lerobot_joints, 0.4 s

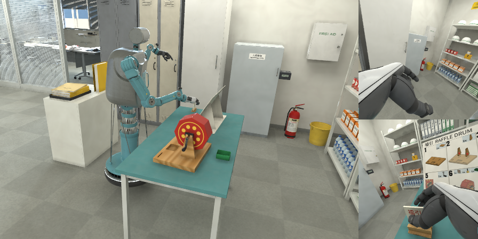R joints 31 -2 -45 80 -12 -37 95, 566 102 80, 29 77 -57, 94 -33 4, 28, tips 15 25 124, 21 69 125, 4 68 125. L joints -10 41 84 130 77 -97 59, 304 522 382, 64 -45 -62, -58 -82 0, 47, tips 15 -4 125, 15 -89 125, 7 -44 75. Torso joints 299. Base. Camera 468 -2016 756, -1 93 -37, 100 3 4
{"right_j1.pos": 30.6, "right_j2.pos": -1.5, "right_j3.pos": -44.9, "right_j4.pos": 79.5, "right_j5.pos": -11.9, "right_j6.pos": -36.6, "right_j7.pos": 95.4, "right_grip.pos": 29, "right_thumb_x.pos": 14.8, "right_thumb_y.pos": 25.1, "right_thumb_z.pos": 124.1, "right_index_x.pos": 21.0, "right_index_y.pos": 68.5, "right_index_z.pos": 125.3, "right_middle_x.pos": 4.0, "right_middle_y.pos": 68.3, "right_middle_z.pos": 125.1, "left_j1.pos": -9.6, "left_j2.pos": 41.4, "left_j3.pos": 84.2, "left_j4.pos": 130.0, "left_j5.pos": 77.0, "left_j6.pos": -96.7, "left_j7.pos": 59.4, "left_grip.pos": 49, "left_thumb_x.pos": 14.7, "left_thumb_y.pos": -4.2, "left_thumb_z.pos": 124.6, "left_index_x.pos": 15.1, "left_index_y.pos": -89.2, "left_index_z.pos": 125.4, "left_middle_x.pos": 6.6, "left_middle_y.pos": -43.9, "left_middle_z.pos": 74.6, "t1.pos": 298.8, "forward.pos": 0.0, "left.pos": 0.0, "turn_left.pos": 0.0}

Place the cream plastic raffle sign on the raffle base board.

{"right_j1.pos": 30.7, "right_j2.pos": -1.5, "right_j3.pos": -45.0, "right_j4.pos": 79.5, "right_j5.pos": -11.9, "right_j6.pos": -36.7, "right_j7.pos": 95.5, "right_grip.pos": 20, "right_thumb_x.pos": 14.8, "right_thumb_y.pos": 29.1, "right_thumb_z.pos": 124.1, "right_index_x.pos": 21.0, "right_index_y.pos": 63.5, "right_index_z.pos": 125.3, "right_middle_x.pos": 4.0, "right_middle_y.pos": 63.3, "right_middle_z.pos": 125.0, "left_j1.pos": -9.6, "left_j2.pos": 41.4, "left_j3.pos": 84.2, "left_j4.pos": 130.0, "left_j5.pos": 77.0, "left_j6.pos": -96.7, "left_j7.pos": 59.4, "left_grip.pos": 49, "left_thumb_x.pos": 14.7, "left_thumb_y.pos": -4.3, "left_thumb_z.pos": 124.6, "left_index_x.pos": 15.1, "left_index_y.pos": -89.2, "left_index_z.pos": 125.3, "left_middle_x.pos": 6.6, "left_middle_y.pos": -43.8, "left_middle_z.pos": 74.6, "t1.pos": 298.7, "forward.pos": 0.0, "left.pos": -0.2, "turn_left.pos": 0.0}
